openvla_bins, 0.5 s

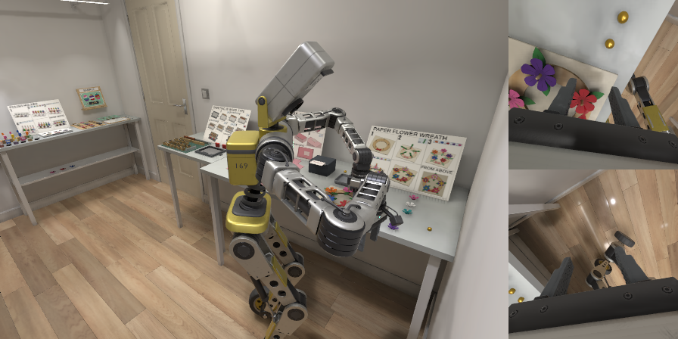R 363 232 870, 4 91 40, -79 28 -55, 66. L 441 137 1166, 4 91 40, -55 36 -76, 52. Base. Camera 672, -4 -91 -40

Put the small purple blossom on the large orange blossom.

128 128 128 128 128 128 152 182 151 71 128 114 122 120 128 128 128
